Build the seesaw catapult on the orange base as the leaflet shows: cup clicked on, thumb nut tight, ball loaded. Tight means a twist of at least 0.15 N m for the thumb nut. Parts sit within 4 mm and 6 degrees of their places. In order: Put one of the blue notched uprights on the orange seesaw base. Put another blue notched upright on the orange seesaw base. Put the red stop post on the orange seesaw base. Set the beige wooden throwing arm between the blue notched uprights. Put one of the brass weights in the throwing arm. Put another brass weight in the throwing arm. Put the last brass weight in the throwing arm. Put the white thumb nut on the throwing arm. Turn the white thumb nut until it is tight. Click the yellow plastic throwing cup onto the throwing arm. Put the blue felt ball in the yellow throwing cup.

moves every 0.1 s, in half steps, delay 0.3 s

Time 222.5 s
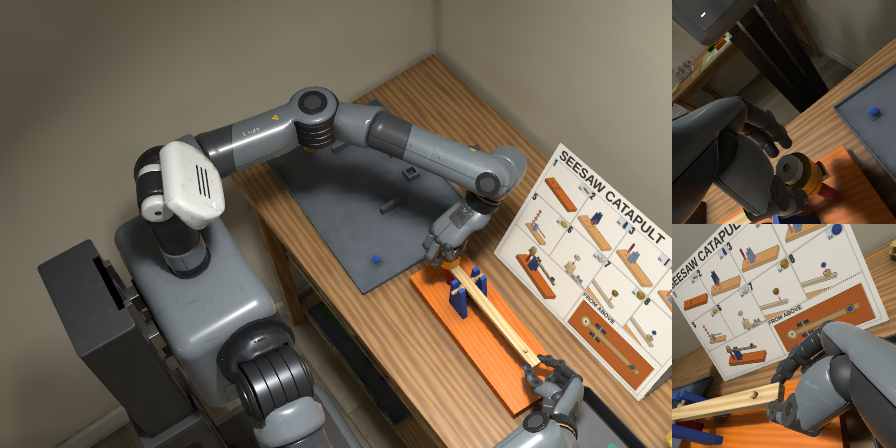C556 R553862406453537580588522542007t517528623i524558625m506545563r486543556e472834321 L517847463500600500585500553047t517485624i526422625m506421624r487460564e459786499

L500486500500498500500
L500474500500494500500
L497466503500490500500
L488468520500486500500
L483474539500482500500
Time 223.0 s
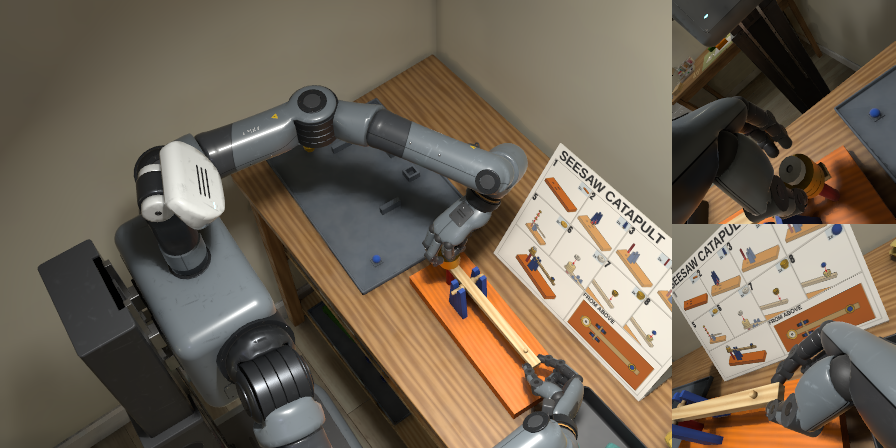C556 R553862406453537580588522542007t517528623i524558625m506545563r486543556e472834321 L517845463500600500584500554047t517485623i526422625m506421624r487460566e459785499

L475482561500480500500e461482560
L467490575500476500500e451486570
L464494580499476501500e444492569
L464496580499476501500e443494562
L465494579500476500500e444490555
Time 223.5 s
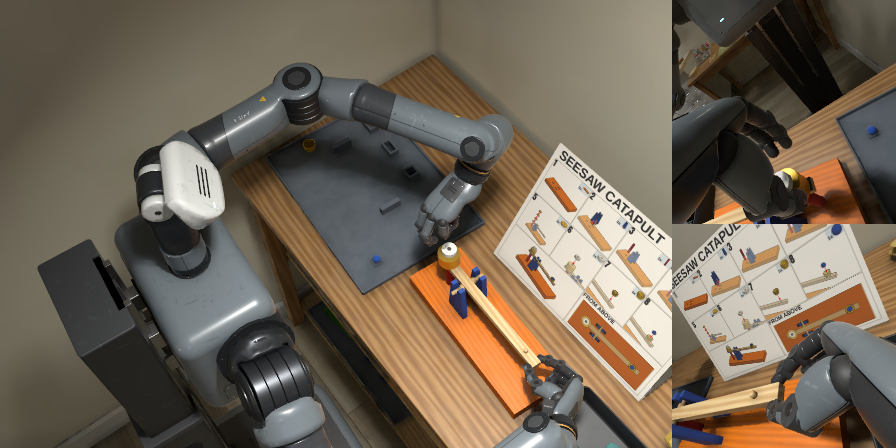C556 R553862406453537580588522542007t517528623i524558625m506545563r486543556e471834321 L513838473501600500574499567047t517485623i526422625m506421624r487460566e453781510

L467496577501476501500
L467494575501476501500
L467494569499478501500
L475496552499484501500
L485498534500492500500
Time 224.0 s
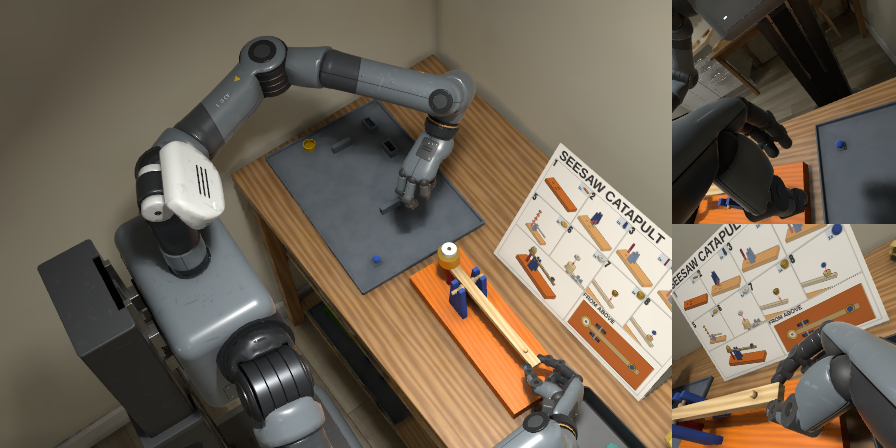C556 R553862406453537580588522542007t517528623i524558625m506545563r486543556e472834321 L503837495501600500556499583047t517485623i526422625m506421624r487460566e437779527

L496500516500496500500e490492504
L500500503
hold
hold
hold
